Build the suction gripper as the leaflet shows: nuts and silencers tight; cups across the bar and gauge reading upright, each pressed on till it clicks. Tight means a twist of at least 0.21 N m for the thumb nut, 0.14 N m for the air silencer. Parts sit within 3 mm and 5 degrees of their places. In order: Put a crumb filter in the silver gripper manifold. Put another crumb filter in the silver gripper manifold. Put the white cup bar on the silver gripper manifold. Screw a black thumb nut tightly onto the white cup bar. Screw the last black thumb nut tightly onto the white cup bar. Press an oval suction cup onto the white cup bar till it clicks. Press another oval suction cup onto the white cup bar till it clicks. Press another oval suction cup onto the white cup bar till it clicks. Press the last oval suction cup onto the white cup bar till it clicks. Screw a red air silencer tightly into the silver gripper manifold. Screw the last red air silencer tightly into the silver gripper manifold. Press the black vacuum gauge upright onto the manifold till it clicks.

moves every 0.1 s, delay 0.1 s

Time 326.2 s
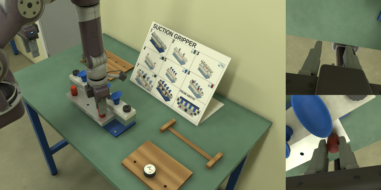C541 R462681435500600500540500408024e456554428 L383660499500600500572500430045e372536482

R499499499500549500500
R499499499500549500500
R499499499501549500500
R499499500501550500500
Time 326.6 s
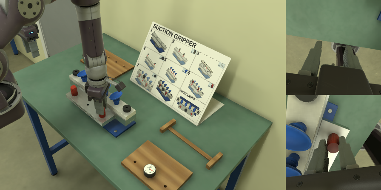C541 R462681435500600500470500405024e456554428 L383660499500600500572500430045e372536482

R499499500500550500500
R499499500500550500500
R499499500501549500500
R499499500501549500500
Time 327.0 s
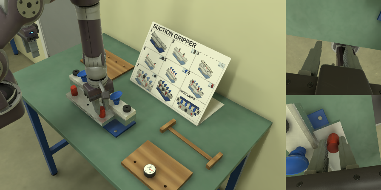C541 R462681435500600500408500460024e455555427 L383660499500600500572500430045e372536482

R500499500501549500500
R500499500500550500500
R500499500500550500500
R500499500501549499500
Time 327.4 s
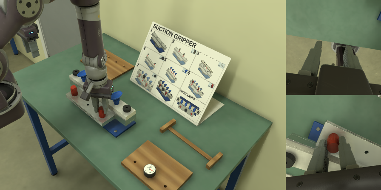C541 R462681434500600499403500524024e456555427 L383660499500600500572500430045e372536482

R500499500501549499500
R500499500500550499500
R500499500500550500500
R500499500500550500500
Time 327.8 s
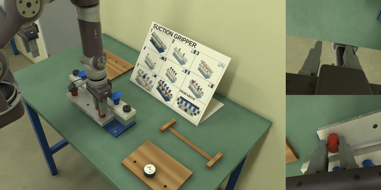C541 R461681434500600500445500583024e456555428 L383660499500600500572500430045e372536482

R500499500500549499500
R500499499500549499500
R500499499500549500500
R501499499500549500500e500500497
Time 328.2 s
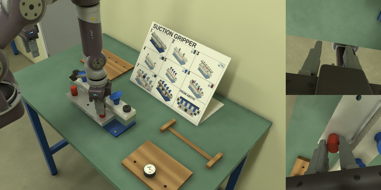C541 R461681435500600500517500599024e456555428 L383660499500600500572500430045e372536482

R500499499500549499500e499500498
R500499499500549499500e500500500
R500499499500549500500e500500499
R500499499500549500500e500501499
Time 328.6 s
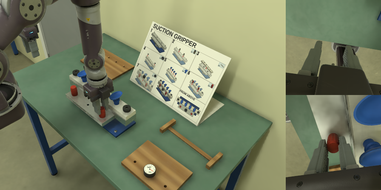C541 R461681435500600500580500561024e456555428 L383660499500600500572500430045e372536482

R500499499500549500500e500500499
R500499499500548500500
R500499499500541500500
R499499499500531499500
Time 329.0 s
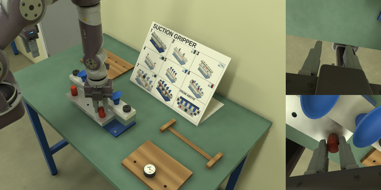C541 R461681435500600500600500491024e456555428 L383660499500600500572500430045e372536482

R499499499500517499500
hold
hold
R499499499501500500500
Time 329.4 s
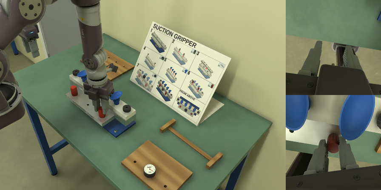C541 R461681435500600500592500462024e456555428 L383660499500600500572500430045e372536482

hold
R499499499500500500515
R499499499500500500507
R500499499500500500496
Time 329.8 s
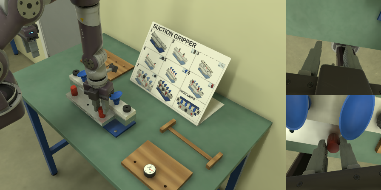C541 R461681435500600500592500462039e456555428 L383660499500600500572500430045e372536482

hold
R499498498500500500497
R499494498
R499490499
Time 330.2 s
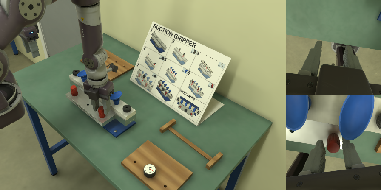C541 R461681435500600500592500462035e456554428 L383660499500600500572500430045e372536482

R499487499500500500506
R499489498500493500500
R499495497500480500500
R499500498500466500500
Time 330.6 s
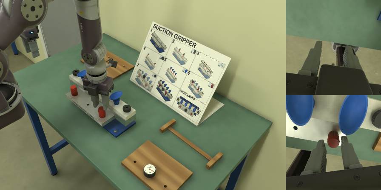C541 R462676436500600500594500465031e456550427 L383660499500600500572500430045e372536482

R499500498500455500500
R498500498500449500500
R498500498500447500500
R499500499500447500500
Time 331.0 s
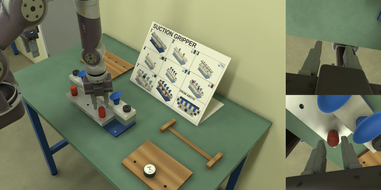C541 R461676435500600500596500527031e455550427 L383660499500600500572500430045e372536482

R499500499500447500500
R499500499500448500500
R500499499500448500500
R500499498500447500500
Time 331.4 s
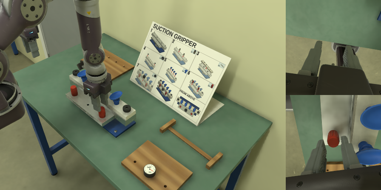C541 R461676435500600500538500593031e455550427 L383660499500600500572500430045e372536482

R499500498500447500500
R499500499500448500500
R499499499500448500500
R499499498500448500500
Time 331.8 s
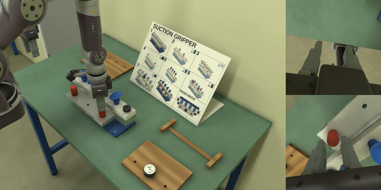C541 R461676435500600500460500592031e455550427 L383660499500600500572500430045e372536482

R499500498500447500500
R500499499500447500500
R500499500500448500500
R500499499500448500500
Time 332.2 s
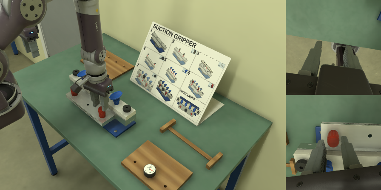C541 R461676435500600500410500543031e455550427 L383660499500600500572500430045e372536482

R499499499500447500500
R500499499500447500500
R500499500500448500500
R500499500500448500500
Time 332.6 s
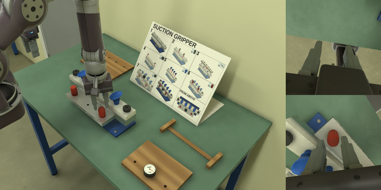C541 R462676435500600500410500456031e456549427 L383660499500600500572500430045e372536482

R499500499500448500500
R500499499500448500500
R500499499500447500500
R500499498500447500500
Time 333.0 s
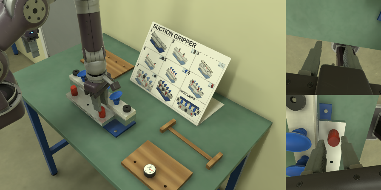C541 R462676435500600500459500409031e456550428 L383660499500600500572500430045e372536482

R499500498500448500500
R499499499500453500500
R499499499500461500500
R500503499500474500500
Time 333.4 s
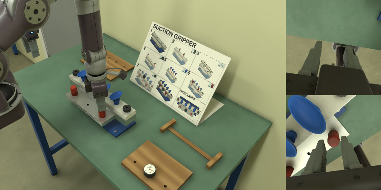C541 R462676435500600500535500406031e456549428 L383660499500600500572500430045e372536482

R500509499500488500500
R499512498
R499511499
R499506499
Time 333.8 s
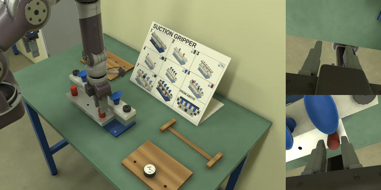C541 R462680435499600499557499418031e457553429 L383660499500600500572500430045e372536482

hold
hold
hold
R500500499
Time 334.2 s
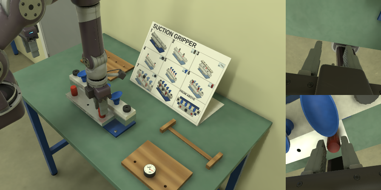C541 R461681435500600500556500417031e456555428 L383660499500600500572500430045e372536482

hold
R499500499501500500494
hold
R499499498500500500494
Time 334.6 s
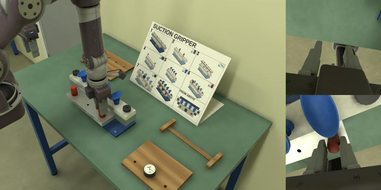C541 R462681435500600500556500417025e456555428 L383660499500600500572500430045e372536482

hold
R499499499500500500494
hold
hold
R499499499500513500500
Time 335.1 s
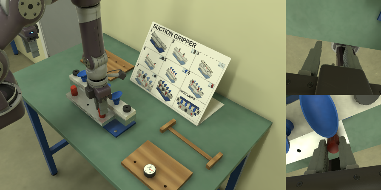C541 R462681435500600500556500417024e456555428 L383660499500600500572500430045e372536482

R499499499500528500500
R499499499500540500500
R499499499500548500500
R499499499500552500500
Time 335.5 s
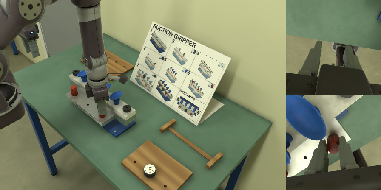C541 R462681435500600500523500403024e456555428 L383660499500600500572500430045e372536482

R499499499500553500500
R499499499500553500500
R499499499500553500500
R499499499500553500500
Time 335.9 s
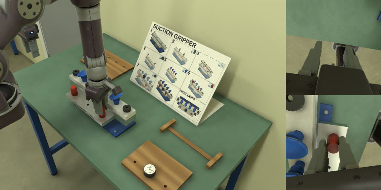C541 R462681435500600500440500420024e456555427 L383660499500600500572500430045e372536482

R499498499500553500500
R499498500500553500500
R499498500500551500500
R499498500501544500500
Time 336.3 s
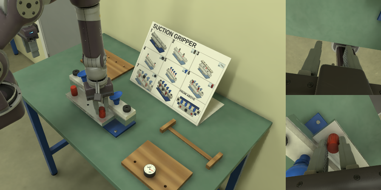C541 R462682434500600500403500477024e455555427 L383660499500600500572500430045e372536482

R499498500501534500500
R499498499500520500500
hold
hold
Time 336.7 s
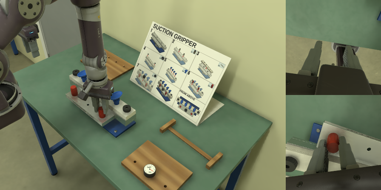C541 R462682435500600500404500526024e456555428 L383660499500600500572500430045e372536482

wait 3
R498497498
hold
hold
R498497498500515499500
R498497498500526500500
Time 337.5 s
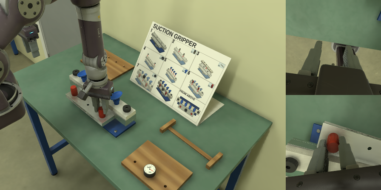C541 R462681435500600500404500527024e455555428 L383660499500600500572500430045e372536482

R498498498500520500500
hold
R498498498
hold
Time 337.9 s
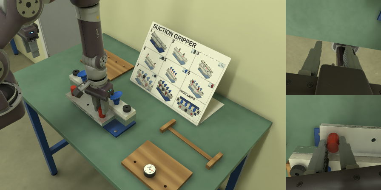C541 R462681435500600500414500550024e455555427 L383660499500600500572500430045e372536482

R498498498500500500514
R498498498500500500509
hold
hold
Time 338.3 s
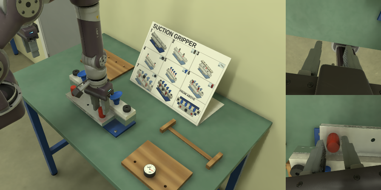C541 R461681434500600500414500550033e455554427 L383660499500600500572500430045e372536482

hold
R500498498
R500496498
R500492499
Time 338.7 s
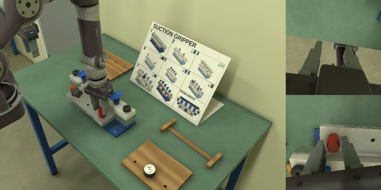C541 R461680434500600500414500550033e455554427 L383660499500600500572500430045e372536482

R499489499
R498489498
R497490496
R498493497
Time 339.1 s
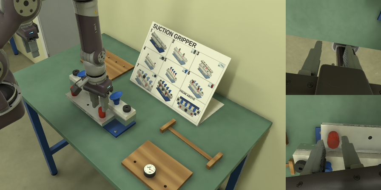C541 R461676434500600500414500550033e454551426 L383660499500600500572500430045e372536482

hold
hold
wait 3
R500500499
hold
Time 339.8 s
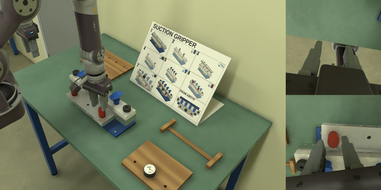C541 R461675434500600500414500550033e454549426 L383660499500600500572500430045e372536482

hold
hold
R505499492500499500500
R511499483500497500507
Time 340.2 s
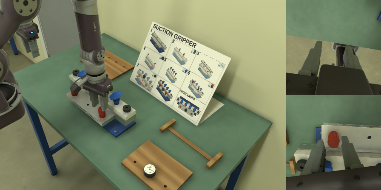C541 R461676433500600500414500550033e454549426 L383660499500600500572500430045e372536482

R518498473500494500500
R524498466500491500517
R527500464500490500500
R528502466500489499500
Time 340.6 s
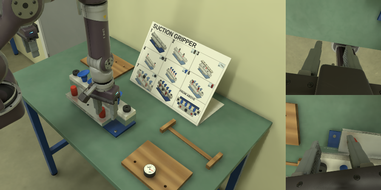C541 R469676421499600500409499541052e462549418 L383660499500600500572500430045e372536482

R529505468500488499500
R530508468500487499500
R532510469499487499500
R533511472499488499500
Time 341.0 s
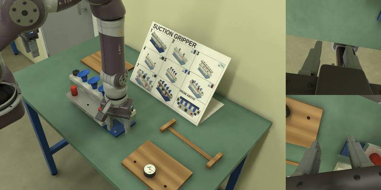C541 R481679407500600501403500524052e473552404 L383660499500600500572500430045e372536482

R526508479499491500500
R517504486500494500500
R513502489500495499500
R512502490500496499500
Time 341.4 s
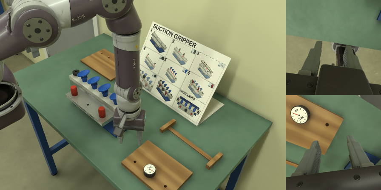C541 R491683398500600501401500511052e481556396 L383660499500600500572500430045e372536482

R511502490499496500500
R515505485500494500500
R523510477500491500500
R526514475501490501500
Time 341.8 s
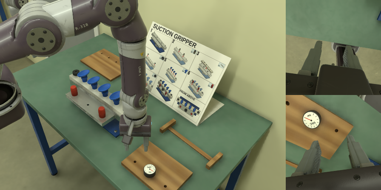C541 R496685392501600500400501503052e484558391 L383660499500600500572500430045e372536482

R524516478501491501500e509521478 Le499502498
R520517483501493501500
R513514489501495500500
R506508494
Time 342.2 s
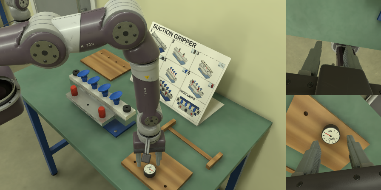C541 R506693384500600500400500491052e489566382 L383660499500600500572500430045e372536482

R501503498
hold
hold
hold
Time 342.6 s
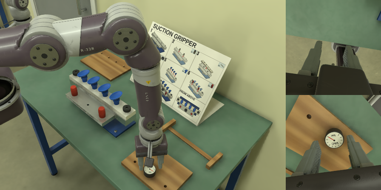C541 R507694383500600500401500489052e490569381 L383660499500600500572500430045e372536482

hold
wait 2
R499499501
hold
hold
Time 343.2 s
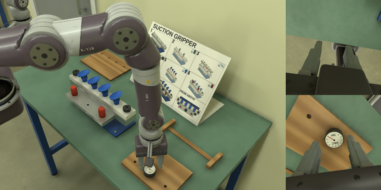C541 R507694383500600500401500489052e490569381 L383660499500600500572500430045e372536482

hold
R498503500
R498508500
R498511500
R498511500
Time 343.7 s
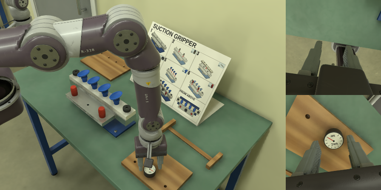C541 R506696383500600500401500489052e490571381 L383660499500600500572500430045e372536482

R498511500
R498509499
R499507499
R500504500
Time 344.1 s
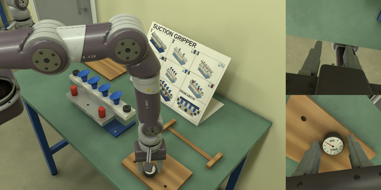C541 R506701383500600500401500489052e490576381 L383660499500600500572500430045e372536482

hold
hold
hold
R499499500500500500493
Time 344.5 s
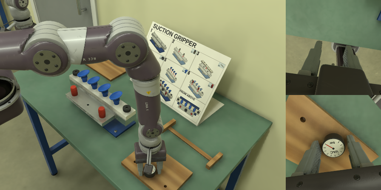C541 R506703383500600500401500489052e491577381 L383660499500600500572500430045e372536482

hold
R499499499500500500493
hold
R499499500500500500493
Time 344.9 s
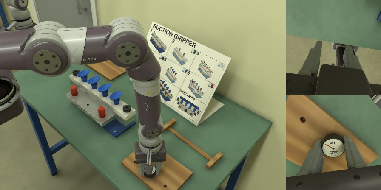C541 R506703383500600500401500489041e491577381 L383660499500600500572500430045e372536482

hold
hold
hold
R498489499
R498479499
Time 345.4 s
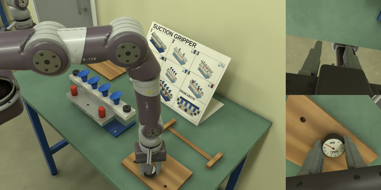C541 R506702383500600500401500489040e491577381 L383660499500600500572500430045e372536482

R494471502500503500500
R488467507500505500500
R479471514500508500500
R470479520500511501500
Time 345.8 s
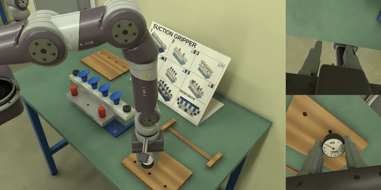C541 R503690385501600500400501495040e489566382 L383660499500600500572500430045e372536482

R466484523500512501500
R465485524500513501500
R465485524500514501500
R465485524500515500500
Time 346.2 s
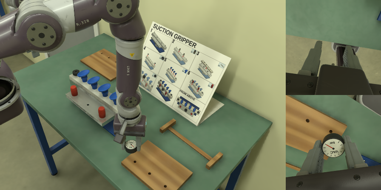C541 R489683395501600500401501513040e485557392 L383660499500600500572500430045e372536482

R464486525501515500500
R464487525501515501500
R465490526501515501500
R465493528500515501500
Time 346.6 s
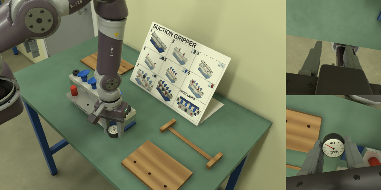C541 R474677406501600500406501535040e477551406 L383660499500600500572500430045e372536482

R466496530501515501500
R465498531501515501500
R466499532501514501500
R468499532501513500500
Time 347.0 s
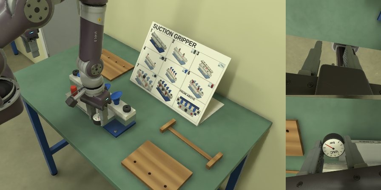C541 R460676419501600499417501555040e464549421 L383660499500600500572500430045e372536482

R470499533501512500500
R473500534501510501500
R481500537501507501500
R489501539501505501500
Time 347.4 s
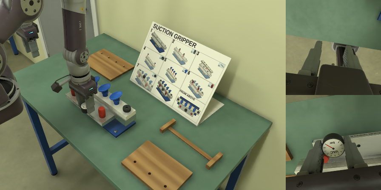C541 R448676434501600500427501568040e449549434 L383660499500600500572500430045e372536482

R494503537
R497504532
R499507520
R499509509
